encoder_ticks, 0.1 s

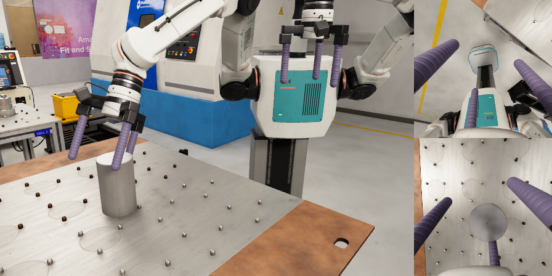R joints 146 -1 -40 91 50 -42 -46, 671 -569 123, 44 -24 -87, -4 -97 25, 116. L joints 136 6 78 76 96 118 -152, 504 -102 267, 0 0 -100, 0 -100 0, 116. Torso joints 680. Camera 1267 -376 378, -95 3 -32, 3 100 0
3711,2038,1591,3088,2614,1576,1521,116,3599,2116,2932,2918,3145,3386,320,116,680

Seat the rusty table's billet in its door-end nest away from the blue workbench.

3709,2042,1591,3086,2613,1576,1520,116,3599,2116,2932,2918,3145,3386,320,116,680
